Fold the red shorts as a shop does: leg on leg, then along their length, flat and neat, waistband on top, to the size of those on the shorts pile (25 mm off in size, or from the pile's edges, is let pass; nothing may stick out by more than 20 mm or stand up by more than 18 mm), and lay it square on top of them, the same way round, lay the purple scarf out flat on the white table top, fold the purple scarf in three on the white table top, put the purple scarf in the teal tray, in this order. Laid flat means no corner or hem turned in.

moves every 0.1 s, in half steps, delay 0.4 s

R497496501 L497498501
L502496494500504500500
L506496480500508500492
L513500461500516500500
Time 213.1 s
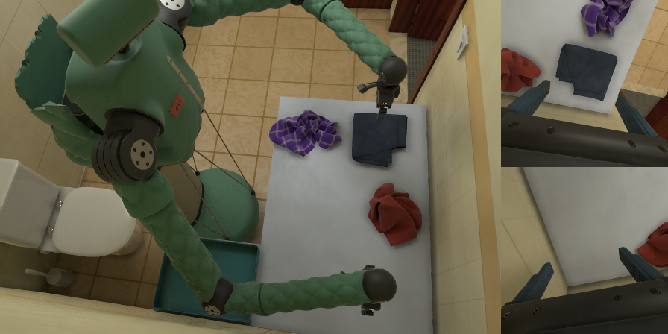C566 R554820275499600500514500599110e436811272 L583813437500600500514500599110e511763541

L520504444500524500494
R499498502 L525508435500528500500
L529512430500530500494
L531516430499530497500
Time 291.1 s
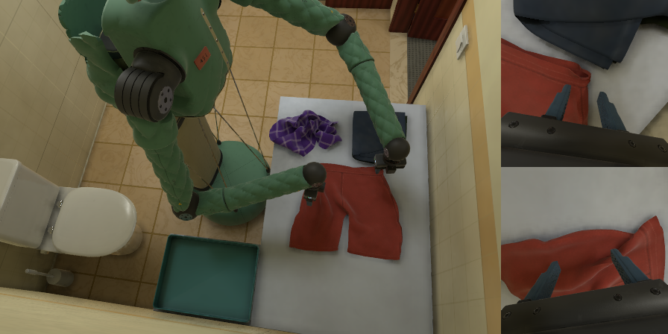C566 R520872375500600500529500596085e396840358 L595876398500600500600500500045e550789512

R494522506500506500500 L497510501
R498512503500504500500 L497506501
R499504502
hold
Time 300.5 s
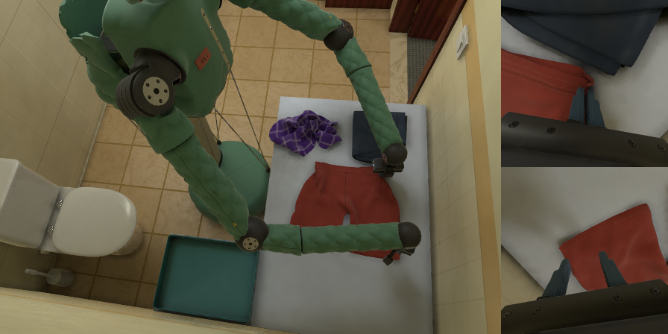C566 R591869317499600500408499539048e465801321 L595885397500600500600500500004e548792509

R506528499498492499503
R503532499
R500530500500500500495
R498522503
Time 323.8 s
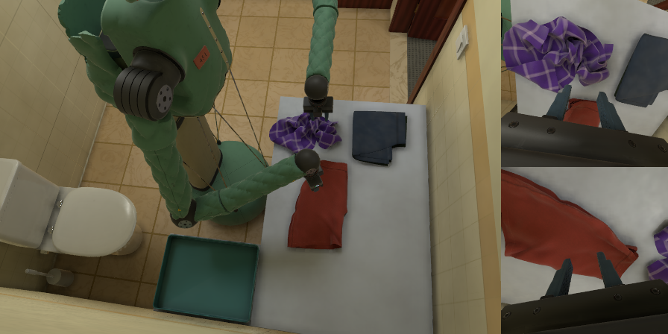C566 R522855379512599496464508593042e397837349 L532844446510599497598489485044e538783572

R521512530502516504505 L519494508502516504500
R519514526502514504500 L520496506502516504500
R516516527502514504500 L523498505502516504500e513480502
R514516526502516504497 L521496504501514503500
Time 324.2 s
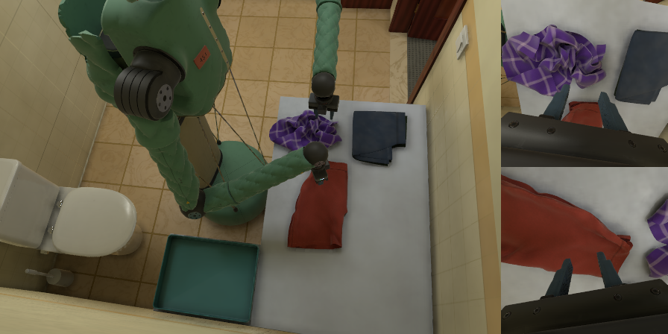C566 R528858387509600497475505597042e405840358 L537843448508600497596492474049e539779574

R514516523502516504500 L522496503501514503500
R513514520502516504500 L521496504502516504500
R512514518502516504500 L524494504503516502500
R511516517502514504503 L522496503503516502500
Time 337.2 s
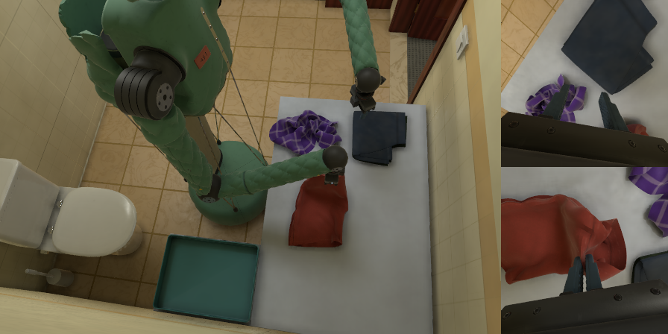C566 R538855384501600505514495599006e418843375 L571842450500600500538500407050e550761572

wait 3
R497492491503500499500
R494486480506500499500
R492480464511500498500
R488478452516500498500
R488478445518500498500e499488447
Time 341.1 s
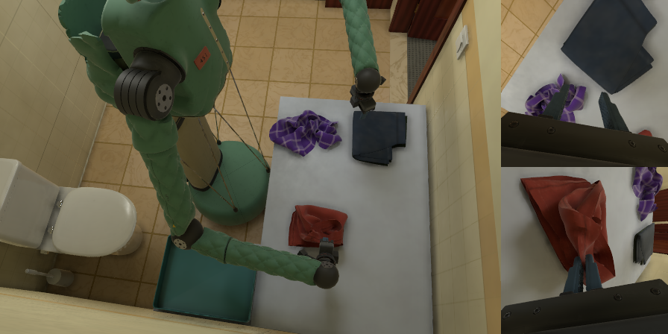C566 R530864325510574566510433574006e403826327 L571842450500600500538500407050e550761572

R498500499506500499500
R498504496513500499500
R496510495521500497500
R497514493527500496500
R495516492531500496500
R494512491531498496500e532494495
R495512492531498496500e528486480
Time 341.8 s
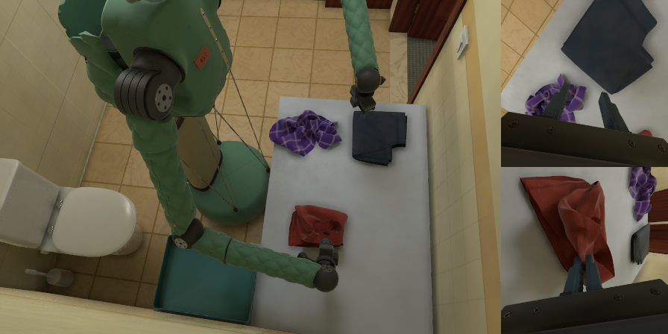C566 R530865324510570571510428569006e404827328 L571842450500600500538500407050e550761572

R497510491529500495500e528482475
R495510490524502496500e525484480
R496504495514500497500
R497500498507500497500e520492491
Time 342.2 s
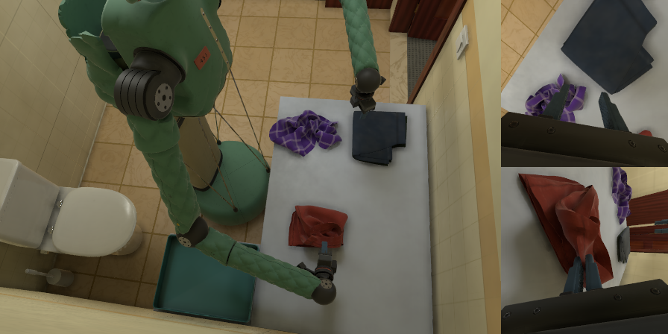C566 R529869323511552585507414551006e407827329 L571842450500600500538500407050e550761572

R499498502503500499500
hold
hold
hold
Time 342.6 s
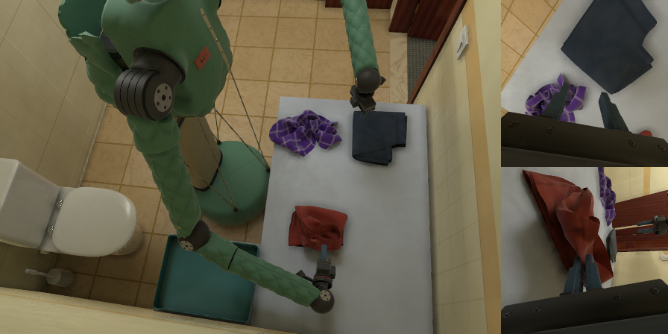C566 R529872321512538592505408538006e410825326 L571842450500600500538500407050e550761572

R497496501500500500516
hold
hold
hold
hold
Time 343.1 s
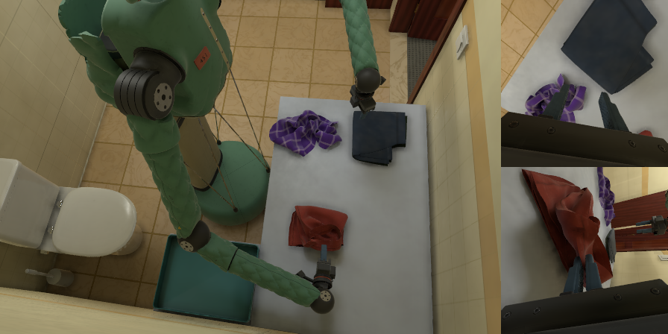C566 R529872321512537592505407537006e410824325 L571842450500600500538500407050e550761572

hold
hold
R498498499
R497498493497500501500
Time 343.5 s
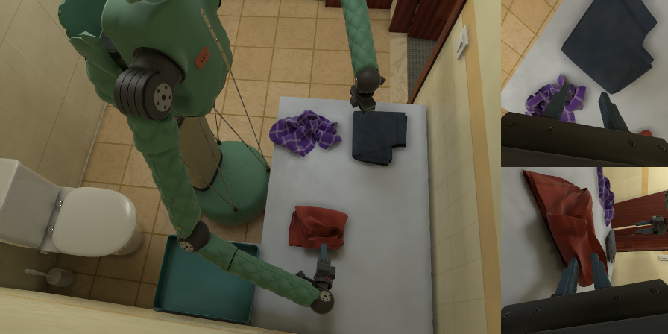C566 R529872320512537592505407537022e410824325 L571842450500600500538500407050e550761572

R497496486
R498494484496500499500
R498492482494500501500
R498490482494500501500
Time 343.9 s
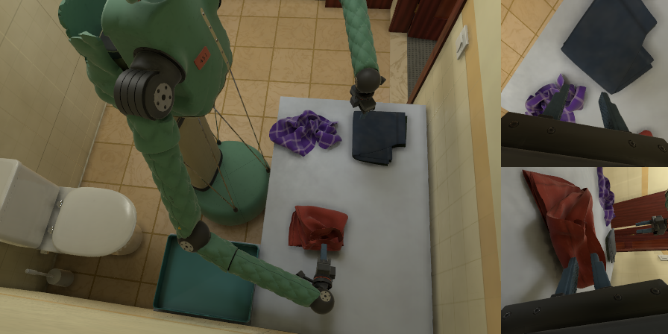C566 R529872320512537592505407537022e410824325 L571842450500600500538500407050e550761572

R498490482494500501500
R498488484494500501500
R497486486490500501500
R495486485484500502505
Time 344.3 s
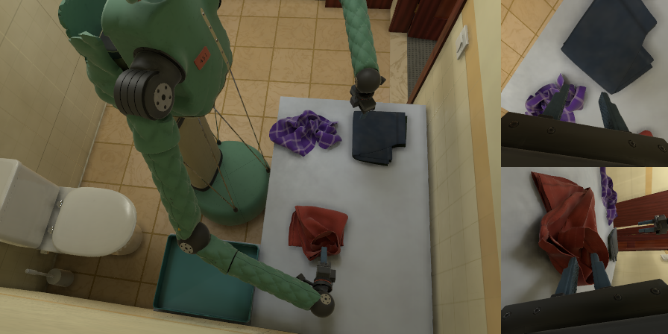C566 R528871317512540591506408540022e410823323 L571842450500600500538500407050e550761572

R495484485477500502500
R497482486470500502504
R497476486466500504500
R496472488466502504500
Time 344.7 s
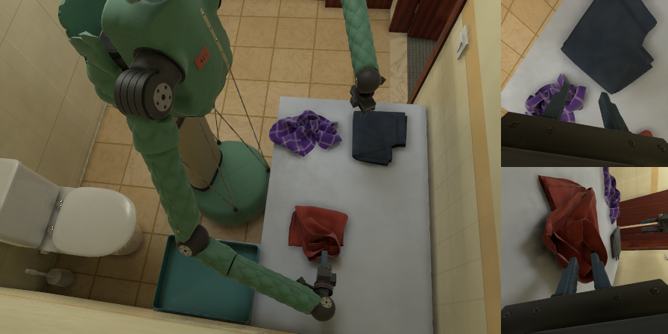C566 R528869313512545589506411544022e409821320 L571842450500600500538500407050e550761572

R494466487466502504500
R495462490466500504503
R498458489468500505500
R497460491471500505504
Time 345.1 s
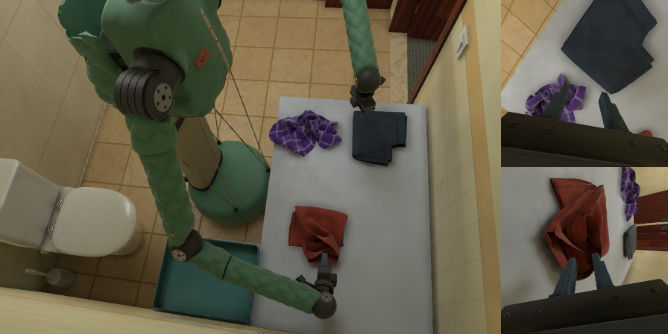C566 R528866309510562578508422562026e405817315 L571842450500600500538500407050e550761572

R497466493477500502500
R499476497484500502500
R500486500
hold
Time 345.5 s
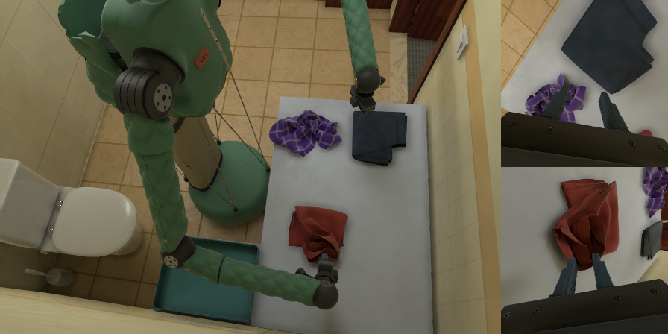C566 R527859306508580560511440579028e400812308 L570842450500600500538500407050e550761572

hold
hold
hold
hold
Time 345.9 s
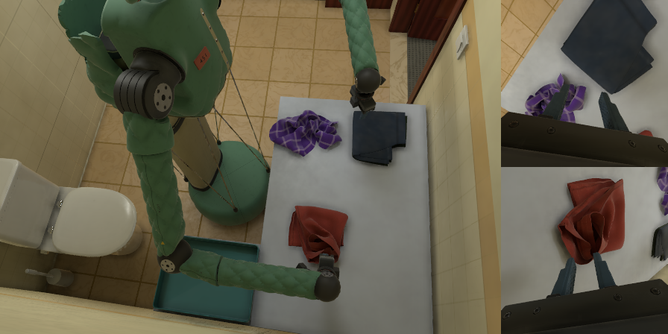C566 R527854305507587549512450586030e399809305 L571842450500600500538500407050e550761572

R498496503
hold
R498496503
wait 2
R495496511494500501506
R491498521490500501508
R487500535484498502500
R483504544479500503507
R481506547476500504500
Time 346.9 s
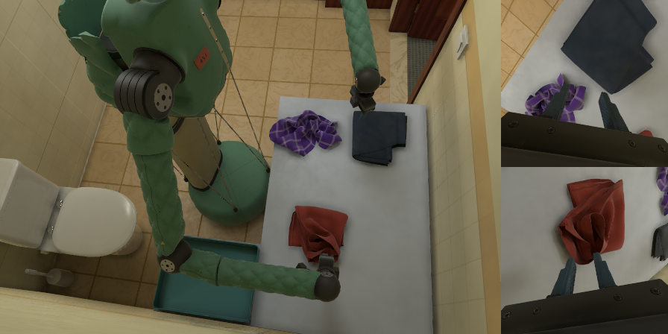C566 R527854305507587550512450586030e399809305 L571842450500600500538500407050e550761572

R481508547475500502507
R486510543475500502500
R486516543473500504506
R485520541475500505500
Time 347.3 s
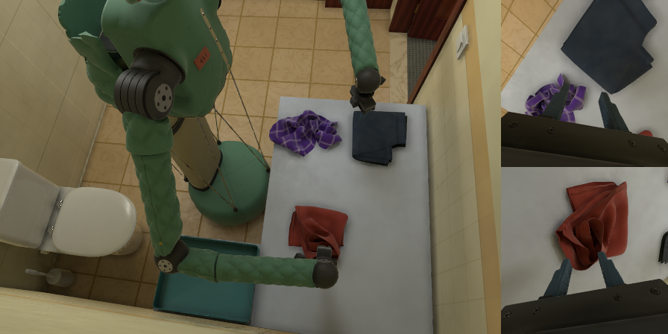C566 R525855311505592540513460591045e395809305 L571842450500600500538500407050e550761572

R487522539476500504500
R489532536477500502500
R489546536479498503500
R491556525484500502500
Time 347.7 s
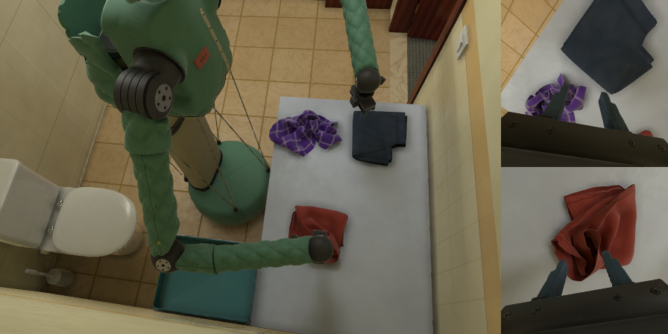C566 R522858321503598521514478597058e393809306 L570842450500600500538500407050e550761572

R497560512490500501505
R498550506494500501500
R499532502
R498514499500500500497
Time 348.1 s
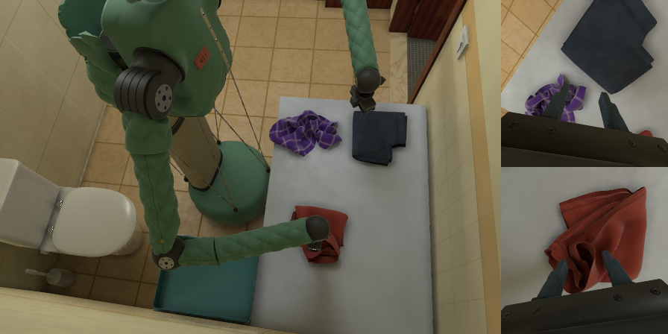C566 R519866328500600505513495599058e393812308 L571842450500600500538500407050e550761572

R498502499
hold
hold
hold
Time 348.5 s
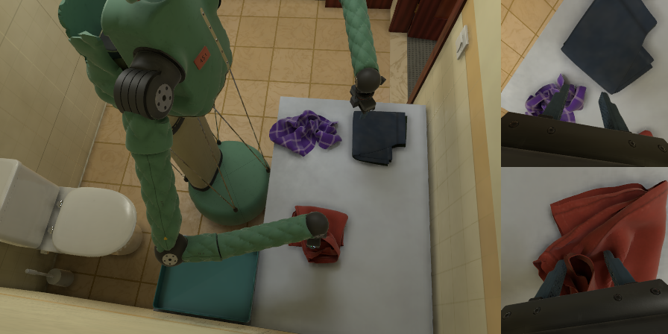C566 R519877330499600500514500599063e394815311 L571842450500600500538500407050e550761572

R499498502 L499498502
hold
hold
hold
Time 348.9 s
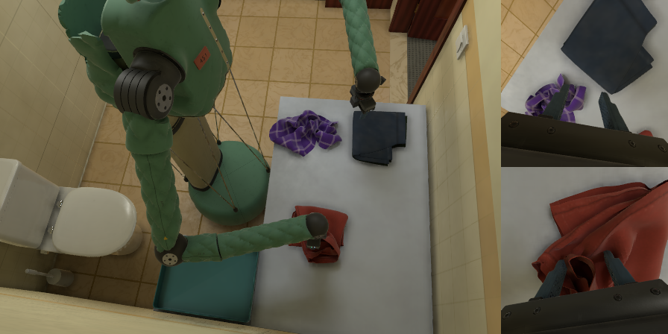C566 R519877330499600500514500599061e394815311 L571842450500600500538500407050e550761572

hold
hold
hold
R498498499
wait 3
R497496501500500500490
R497496501500500500490
R499498502498500499490
